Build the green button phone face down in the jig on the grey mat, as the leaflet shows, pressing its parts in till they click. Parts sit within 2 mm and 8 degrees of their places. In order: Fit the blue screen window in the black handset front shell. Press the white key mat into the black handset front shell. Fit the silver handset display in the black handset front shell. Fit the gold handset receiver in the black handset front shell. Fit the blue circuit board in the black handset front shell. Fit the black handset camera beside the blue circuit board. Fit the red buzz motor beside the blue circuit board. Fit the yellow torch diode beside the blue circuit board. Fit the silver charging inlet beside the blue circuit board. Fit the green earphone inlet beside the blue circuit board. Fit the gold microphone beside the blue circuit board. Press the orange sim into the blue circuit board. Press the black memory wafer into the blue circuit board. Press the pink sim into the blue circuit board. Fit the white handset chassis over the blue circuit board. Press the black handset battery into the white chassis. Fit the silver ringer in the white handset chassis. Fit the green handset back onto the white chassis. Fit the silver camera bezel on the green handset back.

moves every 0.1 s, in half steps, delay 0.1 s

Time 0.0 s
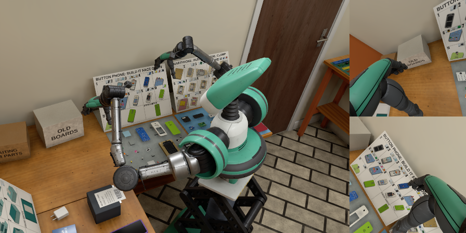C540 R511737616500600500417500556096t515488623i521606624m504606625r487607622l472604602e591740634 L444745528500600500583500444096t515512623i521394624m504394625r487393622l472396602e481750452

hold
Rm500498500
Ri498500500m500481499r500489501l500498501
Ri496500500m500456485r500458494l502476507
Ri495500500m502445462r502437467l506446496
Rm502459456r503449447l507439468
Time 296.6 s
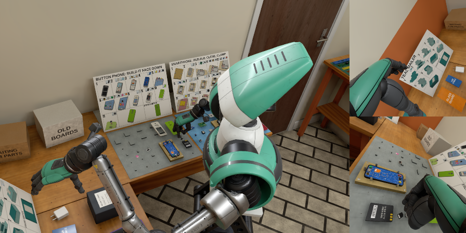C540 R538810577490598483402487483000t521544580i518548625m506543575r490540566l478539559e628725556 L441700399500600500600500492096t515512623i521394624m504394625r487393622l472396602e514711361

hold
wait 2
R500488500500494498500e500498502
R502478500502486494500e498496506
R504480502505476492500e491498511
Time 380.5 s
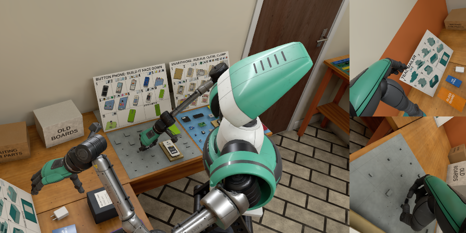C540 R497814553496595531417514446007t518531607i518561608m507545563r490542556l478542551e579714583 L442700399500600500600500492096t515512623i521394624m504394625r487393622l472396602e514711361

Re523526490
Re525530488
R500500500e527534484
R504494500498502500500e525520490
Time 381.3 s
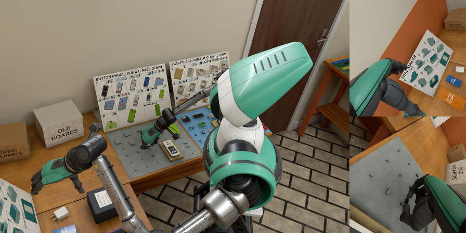C540 R501810554498597524416511447007t518531607i518561608m507545563r490542556l478542551e585709584 L442700399500600500600500492096t515512623i521394624m504394625r487393622l472396602e514711361

R572494525466510494500
R578498526466510494500
R576500528466510496500e450424498
R565506523468508496500e462464495
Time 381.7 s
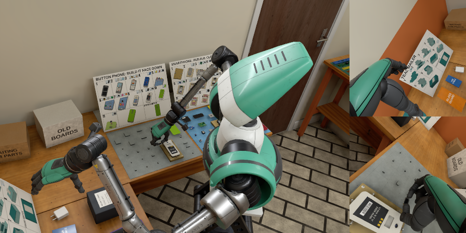C540 R516809558503600501413503451007t518531607i518561608m507545563r490542556l478542550e573687586 L441701399500600500600500492096t515512623i521394624m504394625r487393622l472396602e514711361

R547510515474506496500
R529514508482504497500
R512504503
R504500500498500498500
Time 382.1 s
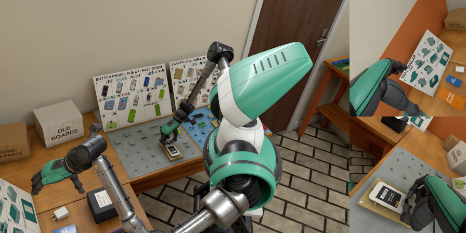C540 R524811560505599485411497454007t518531607i518561608m507545563r490542556l478542551e570686586 L442700399500600500600500492096t515512623i521394624m504394625r487393622l472396602e514711361

hold
hold
R500504500
R500506502500502500500
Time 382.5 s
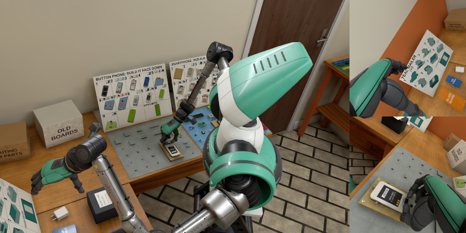C540 R524811560505599484411498454007t518531607i518561608m507545563r490542556l478542550e570686586 L441700399500600500600500492096t515512623i521394624m504394625r487393622l472396602e514711361

R502506502
R500504500
hold
hold
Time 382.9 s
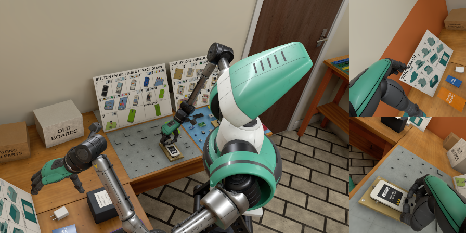C540 R524812560505599484411498455007t518531607i518561608m507545563r490542556l478542550e571687586 L442700399500600500600500492096t515512623i521394624m504394625r487393622l472396602e514711361

hold
R500500500
R500502500498500500500
hold
R500502500
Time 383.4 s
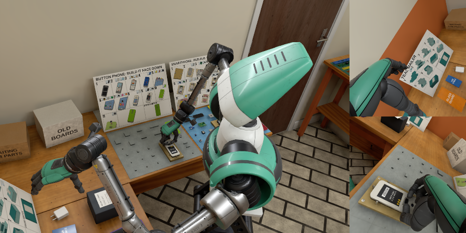C540 R524812561505598484411497455007t518531607i518561608m507545563r490542556l478542551e571688586 L442700399500600500600500492096t515512623i521394624m504394625r487393622l472396602e514711361

hold
hold
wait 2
Rt499503498i500495498
Rt500501499i500498499
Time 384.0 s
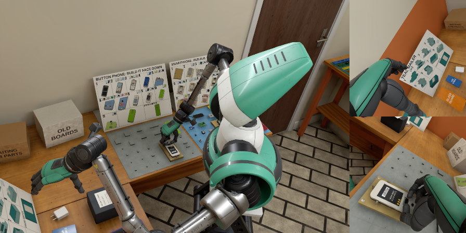C540 R524812560505598484411497455007t518531607i518561608m507545563r490542556l478542550e571688586 L442700399500600500600500492096t515512623i521394624m504394625r487393622l472396602e514711361

Rt500499500i500501500
Rt500498500
Rt500497501i500502500
Rt500495501i500506500m500499503r500499502l500499502
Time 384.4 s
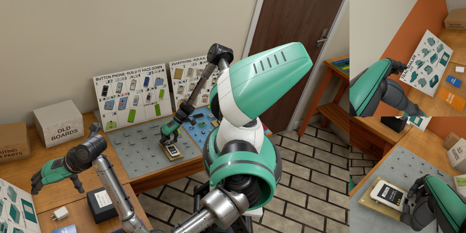C540 R524812560505598484411497455009t518529607i518562608m507545563r490542556l478542550e571688586 L442700399500600500600500492096t515512623i521394624m504394625r487393622l472396602e514711361

Rt500497501m500499505r500500503l500498504
R502500500t500497500r500500503
Rt500499499r500500502l501500502
R502498500l501500501
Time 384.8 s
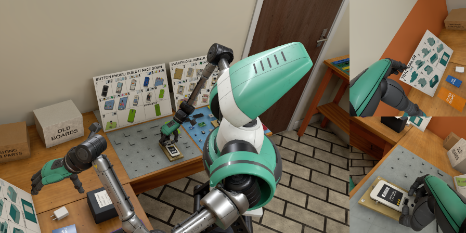C540 R524812560505598484411497455014t518526607i518567608m507544568r490542559l478540554e571688586 L441700399500600500600500492096t515512623i521394624m504394625r487393622l472396602e514711361

R500494500i499500500r500499501
R500490500m500500503r500500502l500500502
R500488500t499501500m500500504r500500503l500500502
Rm500500505r500500503l500500503
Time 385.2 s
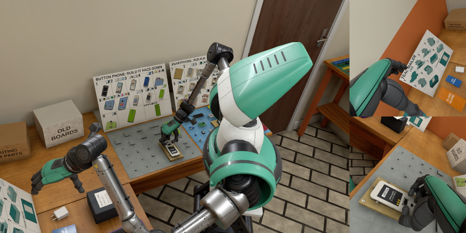C540 R524811560505598483411497455014t518526606i517567608m507543570r490542561l478540556e570686586 L442700399500600500600500492096t515512623i521394624m504394625r487393622l472396602e514711361

R500496502502500500500
Rr500500502
Rm500500501r500500502l500500501
Rt500502500i500497500r500499503l501499502
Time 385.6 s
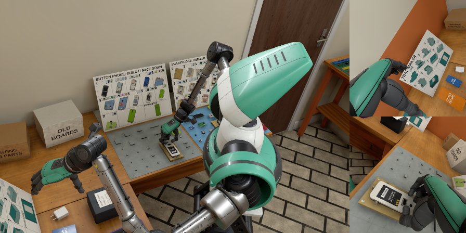C540 R524810561505599484411498455013t517527606i517567608m507543574r490541564l478540558e570686586 L442700399500600500600500492096t515512623i521394624m504394625r487393622l472396602e514711361

R500498498502502500500t501505500i501495500r500499502
R500494498i501495500
R500492498504502502500i501495500
R500494500504502502500i500495500
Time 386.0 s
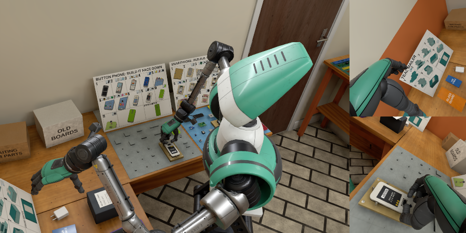C540 R524810561504599486410498456006t518532606i518562608m507543574r490540566l479539560e571685586 L441700399500600500600500492096t515512623i521394624m504394625r487393622l472396602e514711361

R500502500t500501500i501495500
R500510500t500502500i501495500
R500516500t500503500i501495500
R500516500t500504500i500495500
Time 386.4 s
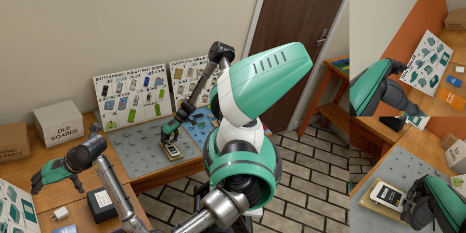C540 R524811560504599487410498457001t518534606i519556608m507543574r490540566l479539560e572687586 L442700399500600500600500492096t515512623i521394624m504394625r487393622l472396602e514711361

R502512500i500495499
R500508498t500503500
R500506500t499503500
R500506500t500503500
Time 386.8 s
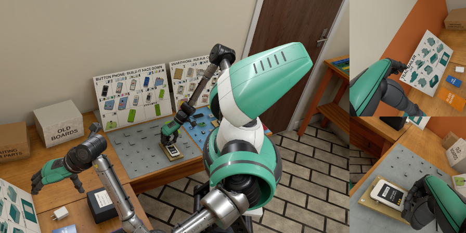C540 R524813560504599487410498457000t518538606i519551607m507543574r490540566l479539560e573689586 L442700399500600500600500492096t515512623i521394624m504394625r487393622l472396602e514711361

Rt500503500
Rt500503501
R500498500t500503501
R500492500t500503501
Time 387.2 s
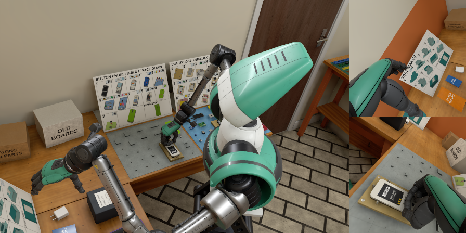C540 R524813560504599487410498457000t518540606i519552608m507543574r490540566l479539560e573689586 L442700399500600500600500492096t515512623i521394624m504394625r487393622l472396602e514711361

R500488500t500502499i500497499
R500484500t500505496i501494496m500500499r500500499l500500499
R502480500t500500498i500499498
R500478500t500491501i499511500m499500500
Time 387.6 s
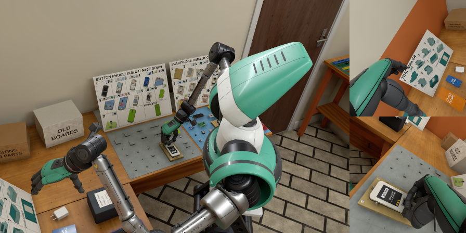C540 R524810561504599487410498457000t517540606i519551607m507543573r490540565l479539559e572685586 L441700399500600500600500492096t515512623i521394624m504394625r487393622l472396602e514711361

Rt500485501i498518501r500500501l500500501
R500494500t500487500i498516501m500500501r500500501l500500501
Rt500491500i499509500m500500501
hold
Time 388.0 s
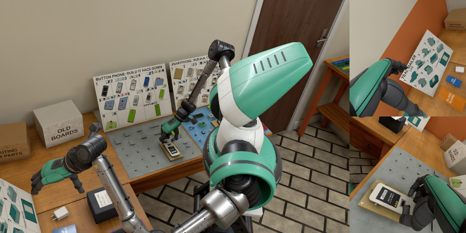C540 R524808561504599487410498457015t517526606i517569608m506543574r490540566l479539560e571683586 L441700399500600500600500492096t515512623i521394624m504394625r487393622l472396602e514711361

R502496502
R503478520502498500500
R503462540502496498500
R504466552502496498500
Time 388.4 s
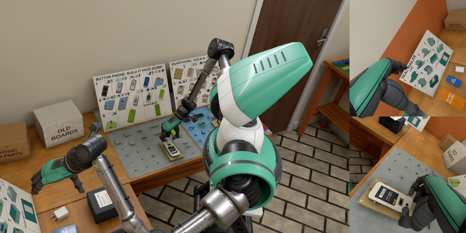C540 R525804565504599488411498455017t517524607i517570608m506543574r490540566l479539560e568678585 L442700399500600500600500492096t515512623i521394624m504394625r487393622l472396602e514711361

R506482551500496498500
R506494532500498498500
hold
hold
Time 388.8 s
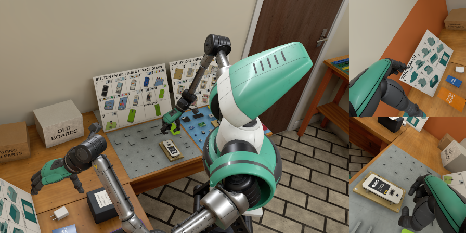C540 R526802572505599488411499454017t517524607i517570608m506543574r490540566l479539560e565675584 L441700399500600500600500492096t515512623i521394624m504394625r487393622l472396602e514711361

hold
Ri500501500
Rt500497504i499504506m500500504
Rt500488513i500515515m499502521
Rt500477517i501527516m499522542
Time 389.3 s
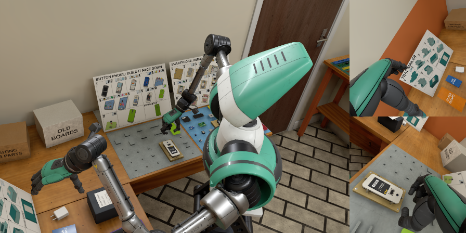C540 R526802572506599488411499454024t518520612i516576615m506543581r490540566l479539560e565675584 L441700399500600500600500492096t515512623i521394624m504394625r487393622l472396602e514711361

Rt499471512i506528509m500555544
Rt500475504i506519502m501554528
Rt498486499i505505500m501537508
Ri503503500m501518500
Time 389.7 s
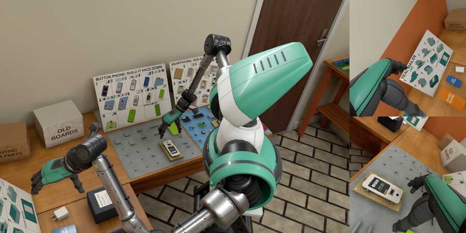C540 R526802572506599488411499454094t517491624i522604625m506594626r490540566l479539560e565675584 L442700399500600500600500492096t515512623i521394624m504394625r487393622l472396602e514711361

hold
hold
hold
hold
R501500514502498500500t500507501i500494501m500498500
